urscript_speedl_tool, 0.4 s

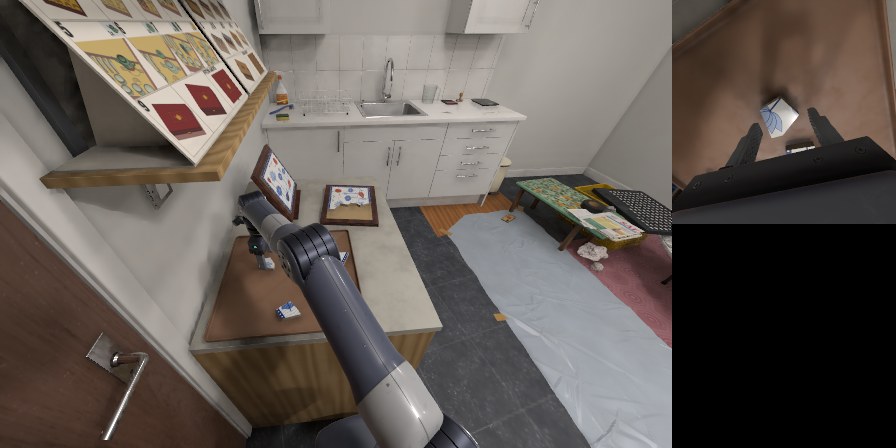R -240 632 589, 0 100 0, 8 0 100, 67. Base. Camera 1492, 0 63 77, 100 0 0

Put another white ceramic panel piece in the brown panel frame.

speedl(in_tool([-0.001, -0.005, 0.023, 0.00, 0.00, 0.00]), a=5)
rq_move(99)
set_base([0.000, 0.000, 0.000])
